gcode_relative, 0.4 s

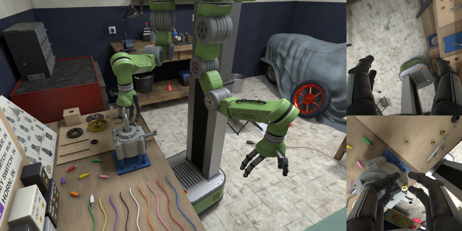R 443 105 164, -1 0 -100, -85 -53 1, 16, tips 18 -16 147, 18 16 147, -18 16 147, -18 -16 147. L 114 572 70, 0 0 -100, 85 -53 0, 126, tips 18 74 147, 18 -74 147, -18 -74 147, -18 74 147. Base. Camera 693 832 645, -47 -71 -52, -83 55 -1

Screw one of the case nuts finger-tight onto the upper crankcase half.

T1 G91 G1 X4.4 Y3.3 Z0.3 A0.2 B-0.4 C17.5 S16.0
